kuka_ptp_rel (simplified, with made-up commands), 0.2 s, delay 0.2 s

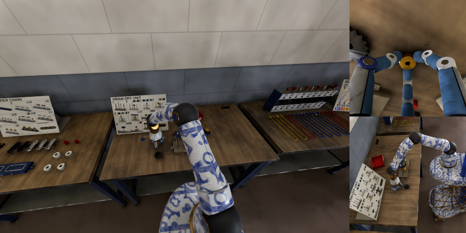R joints -14 52 19 86 -21 46 44, 533 237 877, -1 0 -100, 100 -5 -1, 25, tips 0 -19 146, 16 10 146, -19 11 146. Torso joints 591. Base. Camera 23 145 1621, 73 -6 -68, -8 -100 0

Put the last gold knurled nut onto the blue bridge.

PTP_REL {A1 0.44, A2 -2.91, A3 0.77, A4 0.00, A5 1.07, A6 2.87, A7 -0.66}
GRIP(9.7)
